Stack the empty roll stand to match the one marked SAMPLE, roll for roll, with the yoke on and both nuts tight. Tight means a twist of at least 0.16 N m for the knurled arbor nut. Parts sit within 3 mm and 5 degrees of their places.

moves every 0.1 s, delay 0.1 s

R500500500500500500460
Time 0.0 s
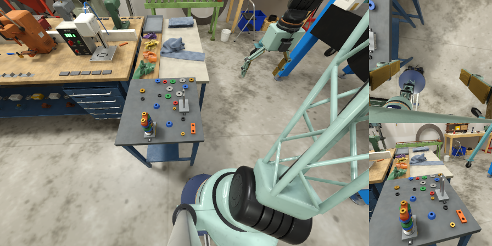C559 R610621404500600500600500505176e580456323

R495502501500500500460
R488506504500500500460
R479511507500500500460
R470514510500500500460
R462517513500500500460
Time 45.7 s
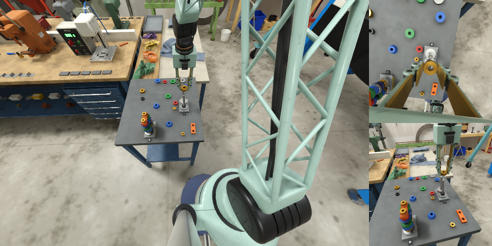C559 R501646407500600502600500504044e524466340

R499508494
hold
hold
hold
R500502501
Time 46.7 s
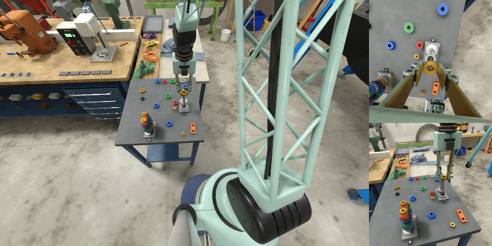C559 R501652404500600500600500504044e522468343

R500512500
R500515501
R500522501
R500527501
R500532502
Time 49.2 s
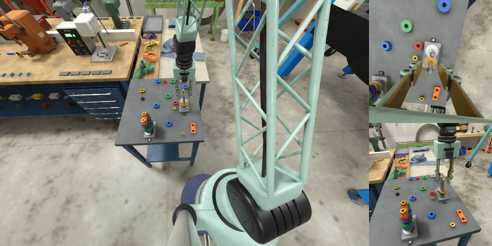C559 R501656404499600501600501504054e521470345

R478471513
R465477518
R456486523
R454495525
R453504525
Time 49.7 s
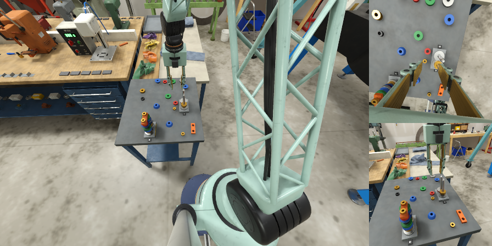C559 R484643413500600500600500504054e513471343

R453511525
R454518524
R455522524
R455524524
R455525523
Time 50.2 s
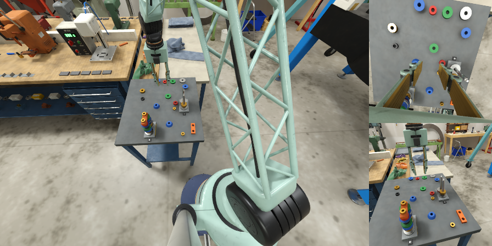C559 R460651426501600499600499504054e497486354

R456525524
R457525524
R457525523
R456525522
R455526523
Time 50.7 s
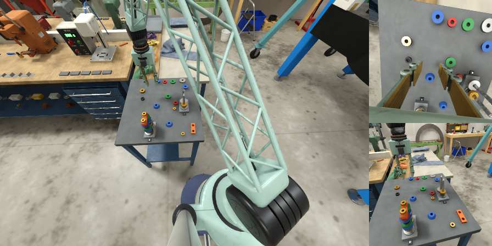C559 R438663438502600498600499504054e484502362

R457526523502500502505
R461526521
R465526518
R472524515
R479521511
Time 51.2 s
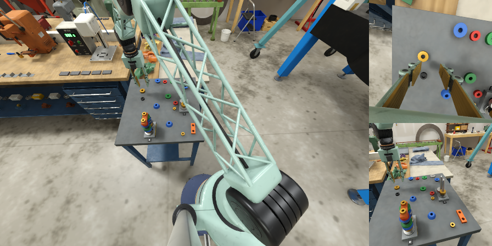C559 R417676449502600498600498505059e471525370

R488516506
R494511503
R498506501
R499503500
hold
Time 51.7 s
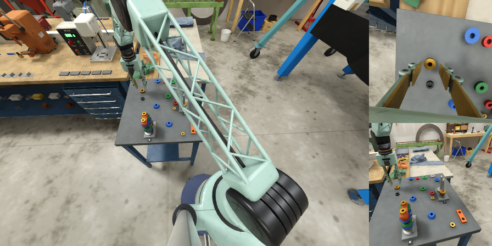C559 R410683453500600499600500504059e467534373

hold
R500509500
R499518500
R499521500
R499517500501500500500
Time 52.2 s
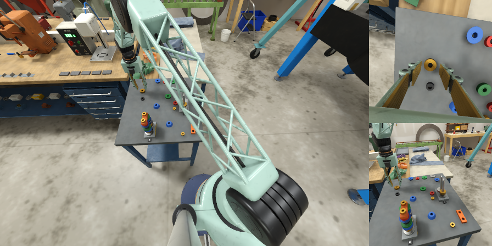C559 R410687453500600500600500504059e466536373

R500513500
R500511500
hold
R500501500
R500500500
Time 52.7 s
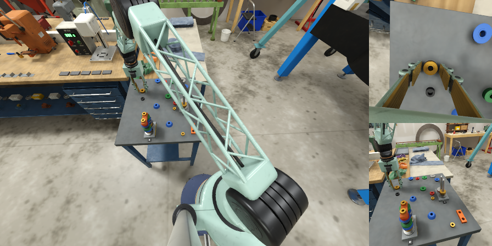C559 R410694453500600500600500504059e465540374

R500500500500500500476
hold
R500500500
hold
hold
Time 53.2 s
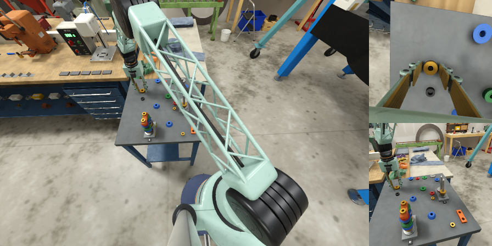C559 R410694453500600500600500504050e465540374

hold
hold
hold
R503492499
R507484497
R517477493
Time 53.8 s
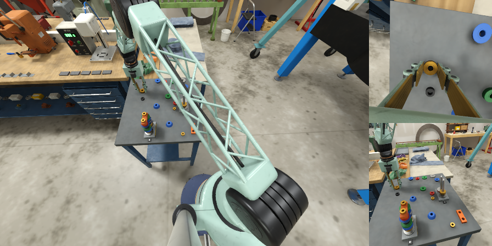C559 R411692452500600501600500504044e467536373

R528475489
R537473485
R542472483
R545473482
R546474481
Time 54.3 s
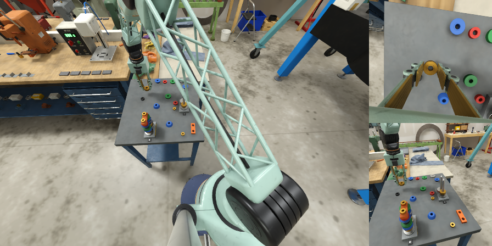C559 R427680446498600503600502505044e476517369

R546474481
R546474482
R546474483
R546474482
R546475482
